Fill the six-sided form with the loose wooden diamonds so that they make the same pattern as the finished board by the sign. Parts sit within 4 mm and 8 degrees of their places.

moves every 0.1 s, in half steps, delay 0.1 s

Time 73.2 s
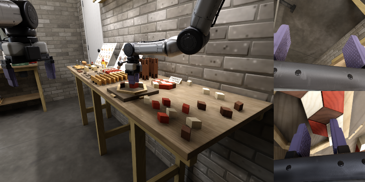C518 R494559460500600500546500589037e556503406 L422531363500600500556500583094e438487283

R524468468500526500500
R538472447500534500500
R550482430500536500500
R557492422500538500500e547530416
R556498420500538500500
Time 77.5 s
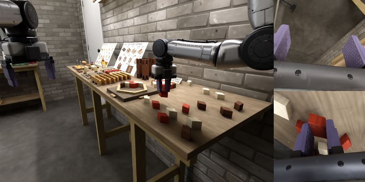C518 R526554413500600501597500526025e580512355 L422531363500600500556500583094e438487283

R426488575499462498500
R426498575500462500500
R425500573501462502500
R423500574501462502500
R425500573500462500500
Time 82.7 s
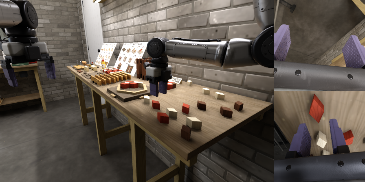C518 R523556395500600501582500557036e588509350 L422531363500600500556500583094e438487283

R565514407499518498500
R564518405499518498500
R563518406500520500500e555442419
R559516412500520500500e565444447
R554514424500518500500e556448461
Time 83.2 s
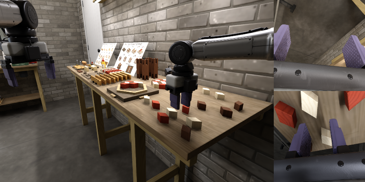C518 R540560369500600500591500540036e606494324 L422531363500600500556500583094e438487283

R537510448500514500500e533462468
R518506469498510501500
R505502488
R504500498500502500500
hold
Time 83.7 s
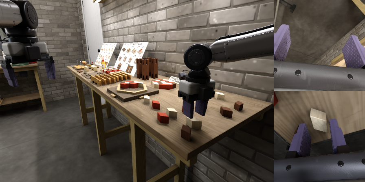C518 R546562361500600500594500533036e610488319 L422531363500600500556500583094e438487283

hold
R500508500
R500514500
R502520499
R500518500
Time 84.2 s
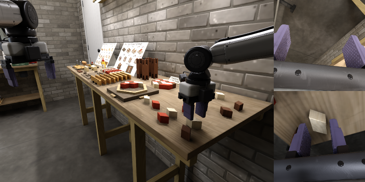C518 R546564361500600500594500533036e610489320 L422531363500600500556500583094e438487283

R500514500
R500510500
hold
R500502500
hold
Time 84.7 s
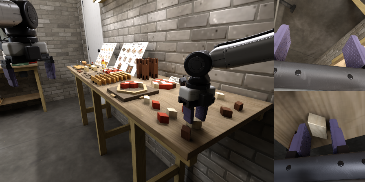C518 R546566361500600500594500533036e610489320 L422531363500600500556500583094e438487283

R500500500500500500464
hold
hold
hold
hold
hold
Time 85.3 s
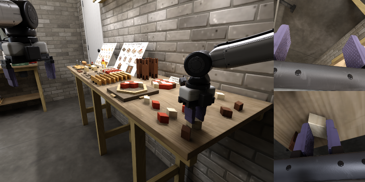C518 R546566361500600500594500533025e610489320 L422531363500600500556500583094e438487283

R500494500
R498484501
R490462512500502500500e502500504
R477438530500504500500e506514530
R462432553500506500500e489534546
R445450574500508500500e457552553
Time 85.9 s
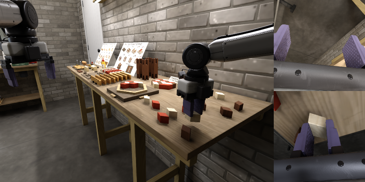C518 R543557365500600500595500532025e610492325 L422531363500600500556500583094e438487283

R433472585500508500500
R429488591500508500500
R430498593500508500500
R430500593500508500500
R429500594500508500500
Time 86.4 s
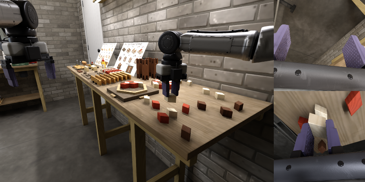C518 R527552387500600500597500524025e590507341 L422531363500600500556500583094e438486283

R430500593500508500500
R429500591500508500500
R429498591502508499500
R429498591503508501500
R432498592501506502500
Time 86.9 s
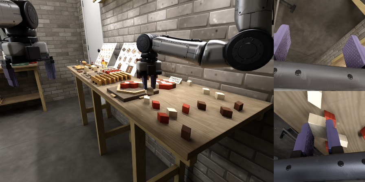C518 R509552411501600500598500517025e569513361 L422531363500600500556500583094e438486283

R432500592500506500500
R430500593500508500500
R429500591500508500500
R431502590501508502500
R432502588503508501500
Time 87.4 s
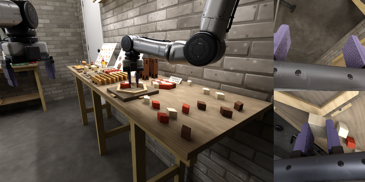C518 R492552435501600499599500511025e549510381 L422531363500600500556500583094e438486283

R437500581501508502500
R452500564500506500500
R471500541500504500500
R486502516
R496502504
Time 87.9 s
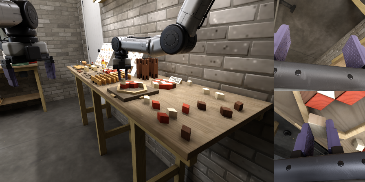C518 R480553452500600499600500506025e537503394 L422531363500600500556500583094e438486283

hold
hold
hold
R499500498500502500500
hold
R500506500
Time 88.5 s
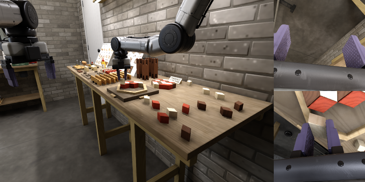C518 R479553452500600500600500505025e537503394 L422531363500600500556500583094e438486283

R501512502
R499518503
R497518504
R496518504
R496518506
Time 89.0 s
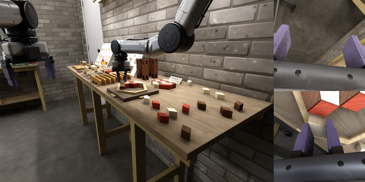C518 R479557453500600500600500505025e536502395 L422531363500600500556500583094e438486283

R497516504
R499512503
R498510501
R499506503500500500514
R500504500500500500511
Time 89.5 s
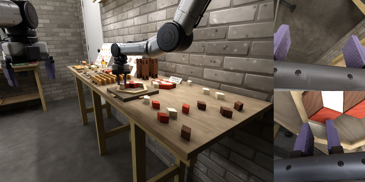C518 R478560453500600500600500505025e535502396 L422531363500600500556500583094e438486283

hold
hold
hold
hold
R500498500
R500496500
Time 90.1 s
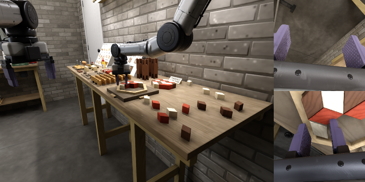C518 R478560453500600500600500505036e535502396 L422531363500600500556500583094e438486283

R500490500
R501482502500502500500
R505476502
R524478508503508501500
R549486513504516500500
